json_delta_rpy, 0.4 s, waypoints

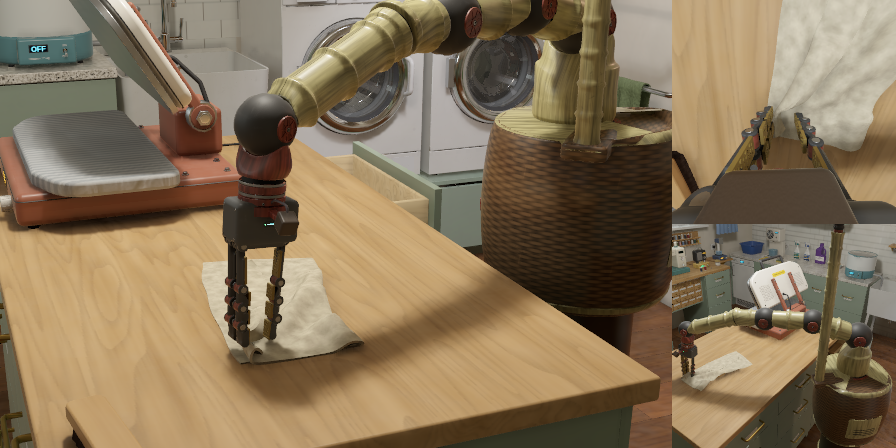R 296 845 937, 3 9 -100, -59 -80 -9, 34. Camera -306 1965 1505, 37 -87 -32, -92 -40 0

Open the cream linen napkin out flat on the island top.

{"arm": {"position": {"x": 0.0, "y": 0.0, "z": 25.0}, "grip": 0.32}}
